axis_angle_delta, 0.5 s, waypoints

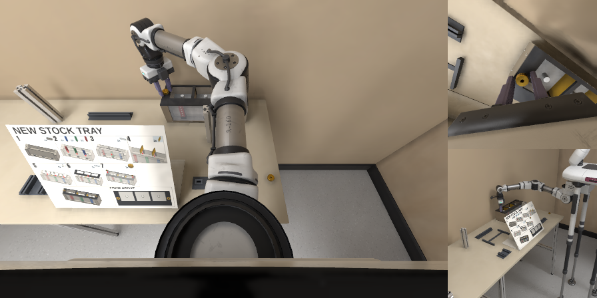R 846 251 130, 0 0 -100, 71 -70 0, 33. Base. Head 0 57. Camera 240 0 613, 54 0 -84, 0 -100 0

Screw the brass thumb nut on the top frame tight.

position: 0.0 0.0 -0.2; rotation: 0.00 0.00 1.00 45.0
base: 0.0 0.0 0.0
